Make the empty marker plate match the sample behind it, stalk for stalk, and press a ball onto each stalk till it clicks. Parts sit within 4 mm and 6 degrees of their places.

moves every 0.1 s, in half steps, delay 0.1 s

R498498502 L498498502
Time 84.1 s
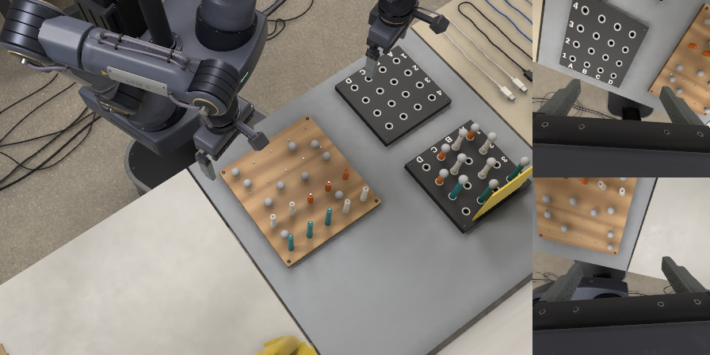C566 R466756378500600500441500419110e392693405 L545762436500600500441500419110e501699500

B499497495
B496490482
B492480465
L494498497 B487471450
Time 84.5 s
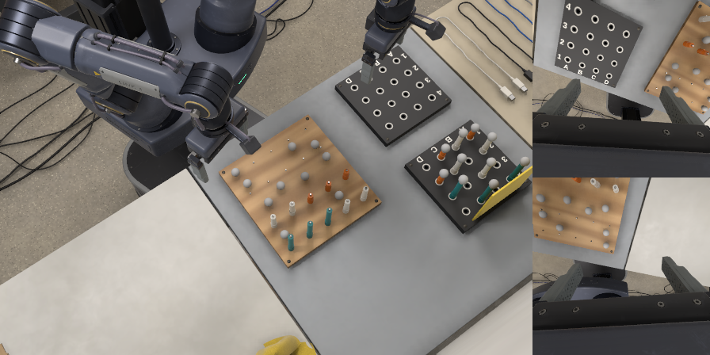C566 R457756374499600500437499422110e384693404 L539762427499600500437499422110e498699494

R494500497 B484464439
B483462434
B484463435
B485466440
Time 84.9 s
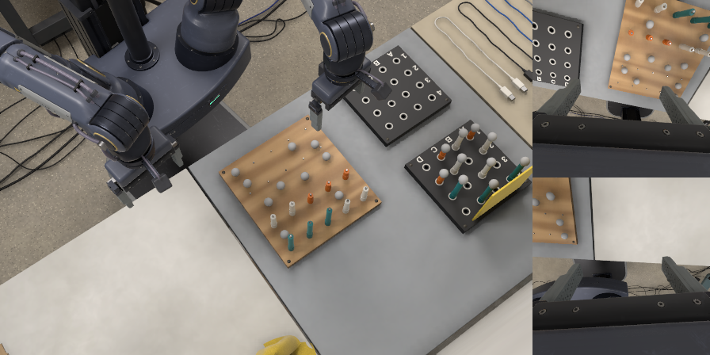C566 R416756360500600500422500437110e355693404 L508762394500600500422500437110e484699471

B488472451
B492481466
B496490483
hold
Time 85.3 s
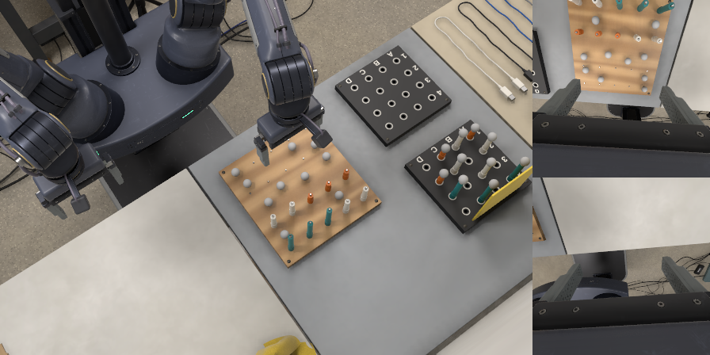C566 R399756356500600500417500444110e340693407 L493762383500600500417500444110e474699459

hold
hold
hold
hold
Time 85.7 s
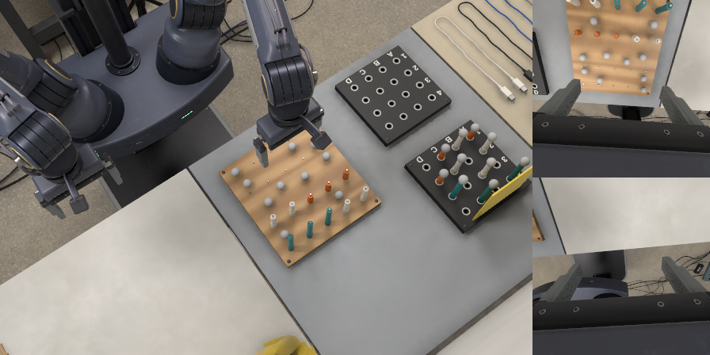C566 R400756357500600500417500444110e340693407 L494762384500600500417500444110e474699459

hold
L509510493500494500460
L520524482500488500460
L533542467500480500460
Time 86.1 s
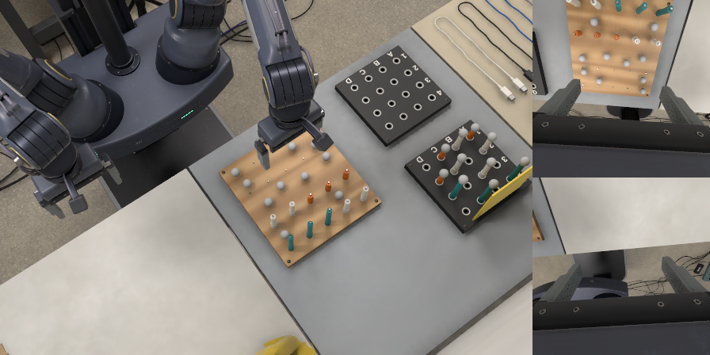C566 R400756357500600500417500444110e340693407 L496764381500600500420500440110e475700457

L544554454500472500500
L553564445500466500460
L555566445498466498460
L553566449498468498460
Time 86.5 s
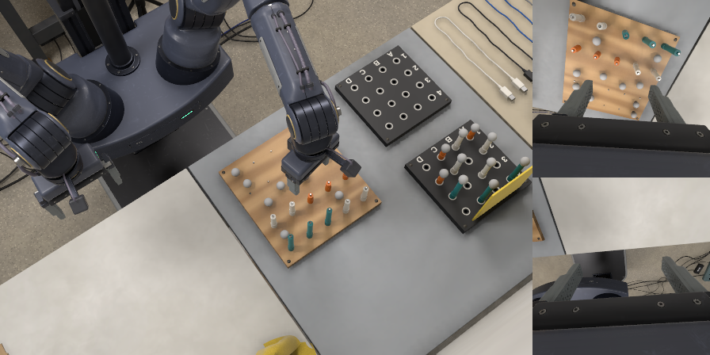C566 R400756356500600500417500444110e340693407 L507777370499600500435500424063e479709443

L550564453498470500469
L533552469498480500500
L518536482500488498500
L507518493
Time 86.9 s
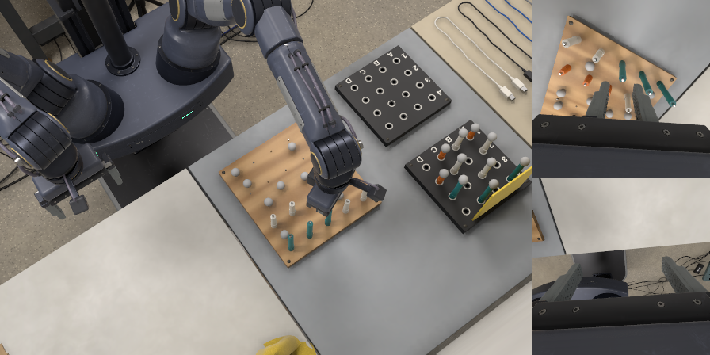C566 R400756357500600500417500444110e340693407 L514789362499600500449500414032e483719433

hold
L498498502498500500500
hold
hold
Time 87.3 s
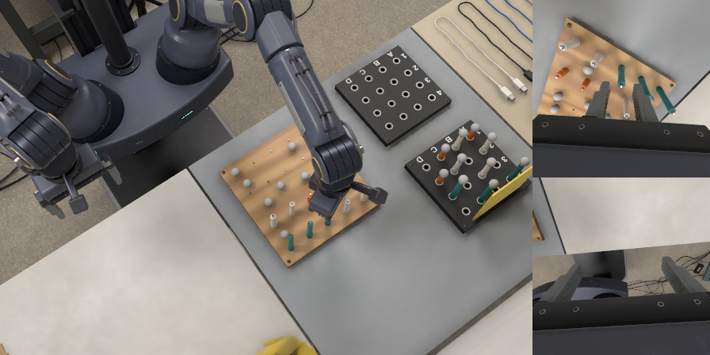C566 R400756357500600500417500444110e340693407 L515790362500600500450500414032e483719433

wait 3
L498498502
hold
hold
L498528504
L498558504
L500572502
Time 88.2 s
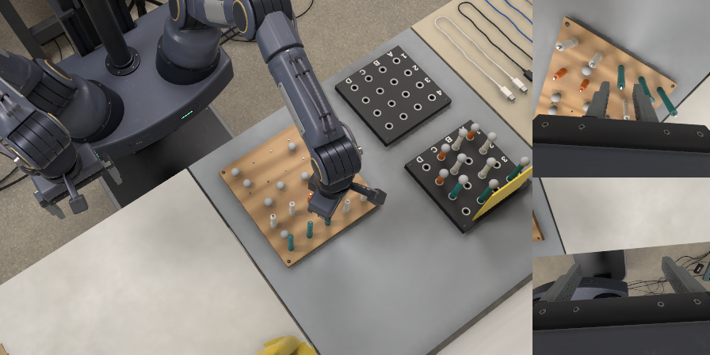C566 R400756357500600500417500444110e340693407 L514796362500600500450500414032e483720432

L500566502
L500552502
L500536502
L498518502
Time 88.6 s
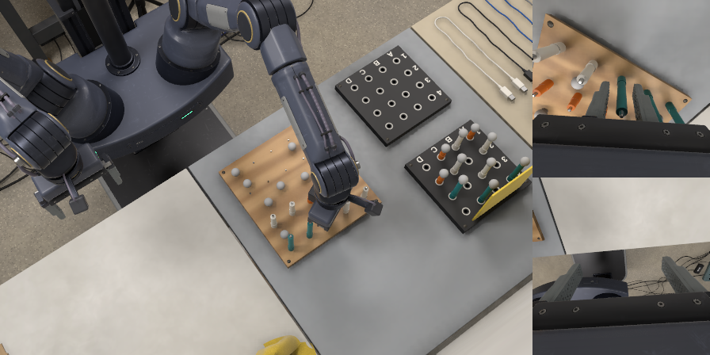C566 R400756357500600500417500444110e340693407 L515808362500600500450500414032e485723430

hold
hold
L498496502500500500468
hold
hold
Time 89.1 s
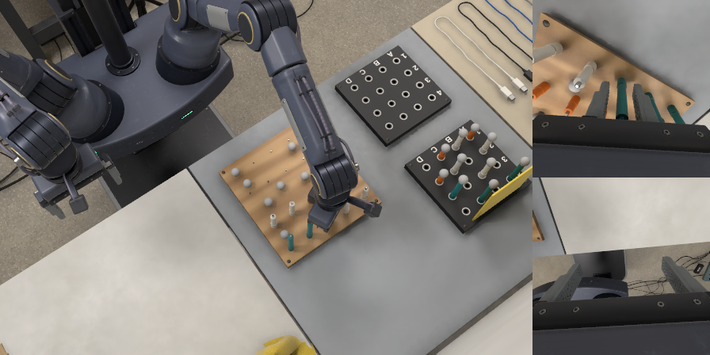C566 R400756357500600500417500444110e340693407 L514809362500600500450500414032e485723430

hold
hold
hold
L500496502
L500480502
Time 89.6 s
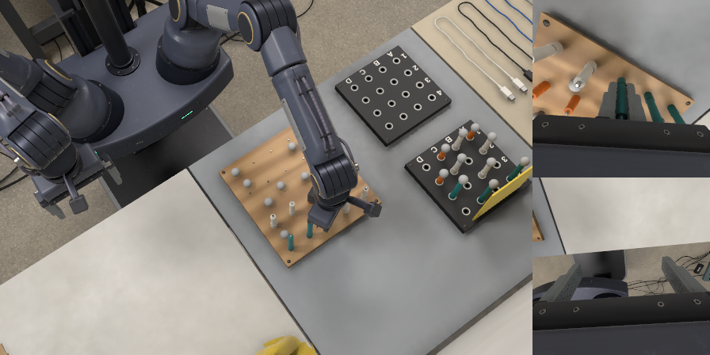C566 R400756357500600500417500444110e340693407 L514809362500600500450500414011e485723430

L500456502
L500426502
L503408506
L518408522
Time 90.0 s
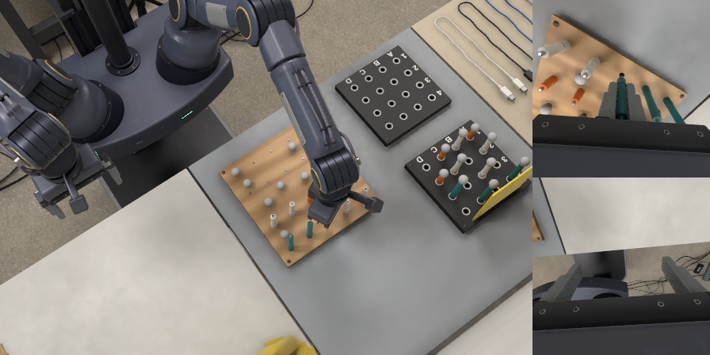C566 R400756357500600500417500444110e340693407 L515795363500600500450500414011e483719433

L534424545
L553458567
L564486580
L568506586
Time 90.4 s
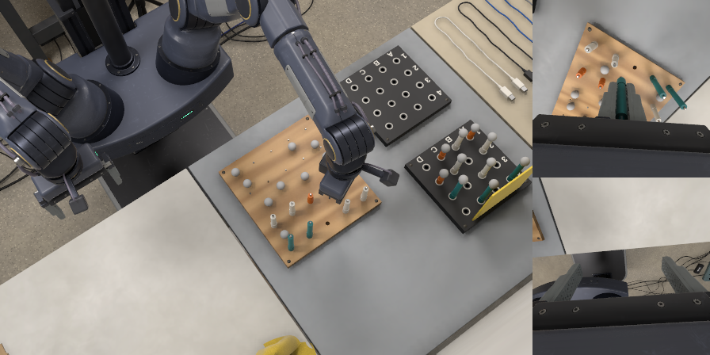C566 R400756357500600500417500444110e340693407 L526785375500600500450500414011e486714442

L564514584
L564518582
L566520584
L568520584
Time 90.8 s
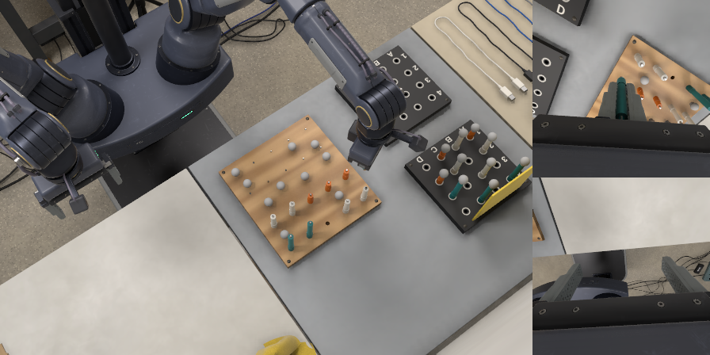C566 R400756357500600500417500444110e340693407 L540789393500600500450500414011e492712452

L566518582
L566518584
L564518584
L566518586
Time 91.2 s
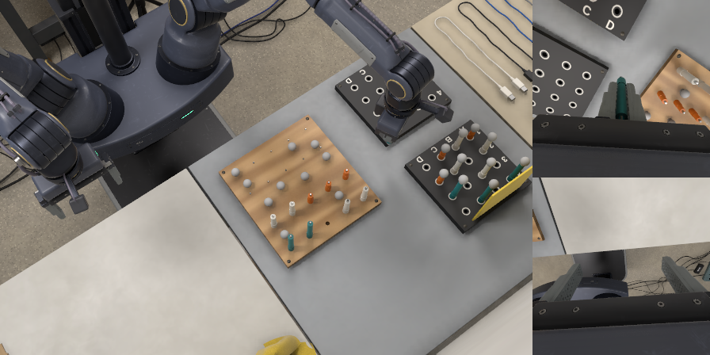C566 R400756357500600500417500444110e340693407 L553792408499600500450500414011e497713459

L566518584
L566518582
L564518580
L564522582
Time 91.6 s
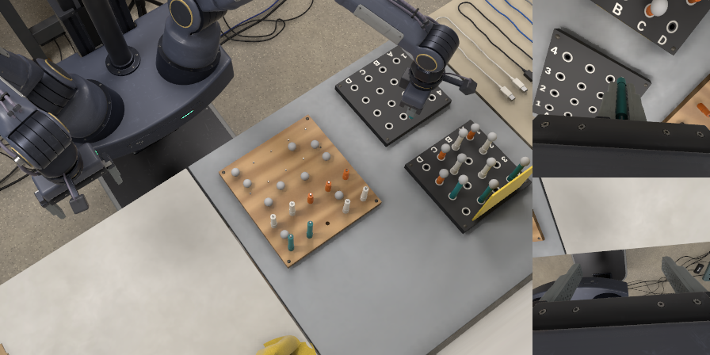C566 R400756357500600500417500444110e340693407 L570797428499600500449499414011e504718465

L559524577
L546526558
L527524536
L512512517
